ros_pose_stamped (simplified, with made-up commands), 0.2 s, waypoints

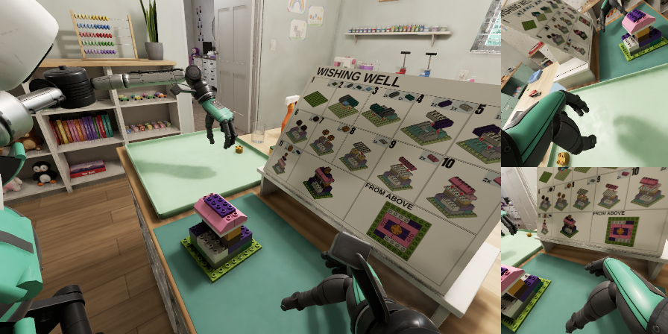R 463 -292 63, 0 70 -72, 100 0 0, 96, tips 15 -12 123, 21 106 124, 4 106 125, -13 107 122, -28 104 102. L 644 182 101, -1 -1 -100, -30 95 0, 45, tips 15 -17 125, 24 -76 126, 7 -77 126, -10 -40 66, -21 -39 59. Camera 222 -382 393, 63 62 -48, 72 -70 4
right_pose: {position: {x: 0.4626, y: -0.2918, z: 0.0634}, orientation: {x: -0.655, y: -0.655, z: -0.265, w: 0.267}}
right_gripper: {position: 0.0960}
right_thumb: {thumb_x: 0.0150, thumb_y: -0.0120, thumb_z: 0.1231}
right_index: {index_x: 0.0211, index_y: 0.1057, index_z: 0.1242}
right_middle: {middle_x: 0.0040, middle_y: 0.1062, middle_z: 0.1253}
right_ring: {ring_x: -0.0125, ring_y: 0.1067, ring_z: 0.1216}
right_little: {little_x: -0.0281, little_y: 0.1044, little_z: 0.1022}
left_pose: {position: {x: 0.6435, y: 0.1821, z: 0.1013}, orientation: {x: 0.151, y: -0.988, z: 0.002, w: 0.005}}
left_gripper: {position: 0.0449}
left_thumb: {thumb_x: 0.0150, thumb_y: -0.0166, thumb_z: 0.1246}
left_index: {index_x: 0.0240, index_y: -0.0762, index_z: 0.1258}
left_middle: {middle_x: 0.0066, middle_y: -0.0767, middle_z: 0.1257}
left_ring: {ring_x: -0.0096, ring_y: -0.0402, ring_z: 0.0659}
left_little: {little_x: -0.0212, little_y: -0.0394, little_z: 0.0594}

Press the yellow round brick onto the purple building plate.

right_pose: {position: {x: 0.4626, y: -0.2917, z: 0.0638}, orientation: {x: -0.656, y: -0.657, z: -0.261, w: 0.263}}
left_pose: {position: {x: 0.6928, y: 0.2039, z: 0.0913}, orientation: {x: 0.286, y: -0.958, z: 0.003, w: 0.001}}
left_gripper: {position: 0.0441}
left_thumb: {thumb_x: 0.0151, thumb_y: -0.0167, thumb_z: 0.1246}
left_index: {index_x: 0.0240, index_y: -0.0763, index_z: 0.1258}
left_middle: {middle_x: 0.0067, middle_y: -0.0767, middle_z: 0.1257}
left_ring: {ring_x: -0.0096, ring_y: -0.0402, ring_z: 0.0660}
left_little: {little_x: -0.0206, little_y: -0.0396, little_z: 0.0588}
